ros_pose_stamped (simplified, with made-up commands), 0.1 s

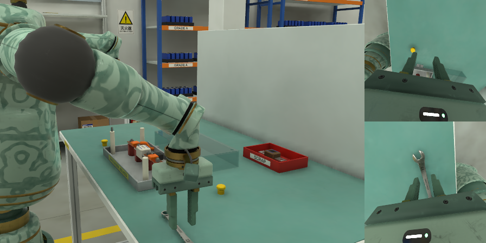R 324 -433 40, 0 -1 -100, -100 7 0, 30. L 407 324 171, 0 0 -100, 100 0 0, 42. Base. Camera 25 -1007 392, 45 87 -22, 89 -46 0
right_pose: {position: {x: 0.3240, y: -0.4330, z: 0.0403}, orientation: {x: 0.683, y: -0.730, z: 0.002, w: 0.002}}
right_gripper: {position: 0.0302}
left_pose: {position: {x: 0.4070, y: 0.3235, z: 0.1710}, orientation: {x: -0.708, y: -0.706, z: 0.001, w: 0.001}}
left_gripper: {position: 0.0420}
base: {forward: 0.0000, left: 0.0000, turn_left: 0.000}

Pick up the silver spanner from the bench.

right_pose: {position: {x: 0.3257, y: -0.4308, z: 0.0261}, orientation: {x: 0.686, y: -0.728, z: 0.000, w: 0.000}}
left_pose: {position: {x: 0.4072, y: 0.3234, z: 0.1709}, orientation: {x: -0.709, y: -0.706, z: 0.001, w: 0.001}}
base: {forward: 0.0000, left: 0.0001, turn_left: 0.000}
